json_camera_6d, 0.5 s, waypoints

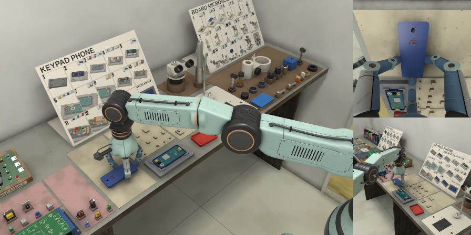R -163 165 1146, 0 78 63, -23 -61 76, 55, tips 0 -34 147, 32 18 146, -30 18 147. Camera 866, 0 -78 -63
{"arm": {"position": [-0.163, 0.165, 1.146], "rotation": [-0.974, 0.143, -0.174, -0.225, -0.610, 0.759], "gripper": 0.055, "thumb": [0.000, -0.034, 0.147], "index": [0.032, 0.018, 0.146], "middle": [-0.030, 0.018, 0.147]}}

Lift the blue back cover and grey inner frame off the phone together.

{"arm": {"position": [-0.163, 0.167, 1.148], "rotation": [-0.974, 0.143, -0.174, -0.225, -0.610, 0.760], "gripper": 0.040, "thumb": [0.000, -0.028, 0.145], "index": [0.024, 0.012, 0.144], "middle": [-0.024, 0.014, 0.145]}}
